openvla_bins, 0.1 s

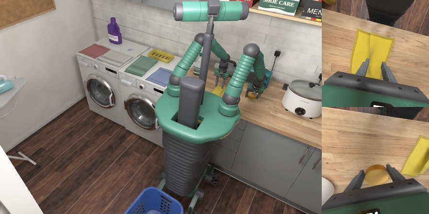R 710 -84 1952, 8 46 88, -97 -18 18, 76. L 482 -174 2058, -2 75 66, -85 -36 39, 42. Base. Camera 2205, 1 -75 -66

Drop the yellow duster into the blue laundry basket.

128 128 128 128 128 128 153 132 132 128 128 129 127 172 128 128 128
